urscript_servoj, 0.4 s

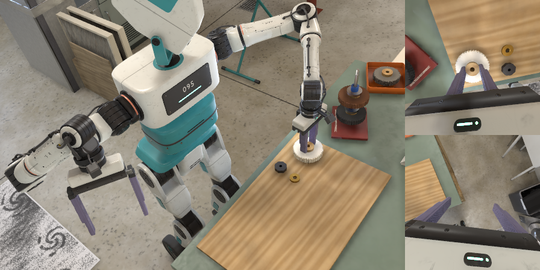R joints 145 81 -101 112 98 -115 54, 367 -443 340, 31 -14 -94, -42 -91 0, 128. L joints 108 50 -118 106 98 -74 53, 446 249 62, 0 0 -100, 0 -100 0, 40. Torso joints 380. Camera 982 -548 1166, -57 39 -72, 68 72 -15
servoj([2.5373, 1.4078, -1.7681, 1.9548, 1.7111, -2.0149, 0.9454]) # right
rq_move(0) # right
servoj([1.8867, 0.8718, -2.0561, 1.8561, 1.7061, -1.2857, 0.9189]) # left
rq_move(175) # left
set_torso([0.380])

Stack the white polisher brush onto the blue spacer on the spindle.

servoj([1.9037, 0.8737, -2.0427, 1.8573, 1.7224, -1.3091, 0.9166]) # left
rq_move(191) # left
